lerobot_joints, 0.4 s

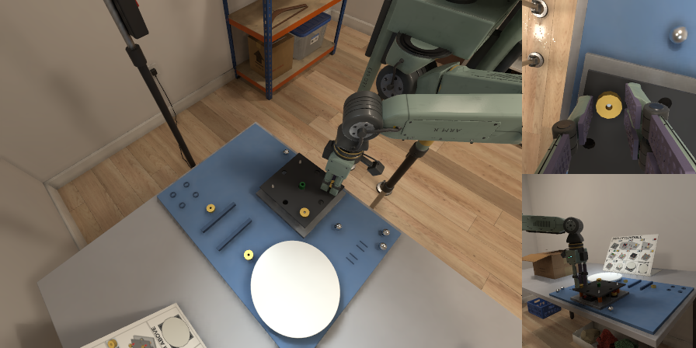R joints -79 113 78 135 65 81 -160, 544 29 89, 0 0 -100, 98 21 0, 31. Torso joints 555. Base. Camera 894 138 666, -34 -40 -85, -71 70 -4
{"j1.pos": -78.6, "j2.pos": 113.2, "j3.pos": 77.9, "j4.pos": 135.5, "j5.pos": 65.2, "j6.pos": 81.4, "j7.pos": -159.7, "grip.pos": 25, "t1.pos": 555.2, "forward.pos": 0.0, "left.pos": 0.0, "turn_left.pos": 0.0}

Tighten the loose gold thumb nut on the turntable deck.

{"j1.pos": -77.9, "j2.pos": 110.0, "j3.pos": 76.8, "j4.pos": 135.4, "j5.pos": 66.7, "j6.pos": 84.5, "j7.pos": -141.4, "grip.pos": 11, "t1.pos": 555.2, "forward.pos": 0.0, "left.pos": 0.0, "turn_left.pos": 0.0}
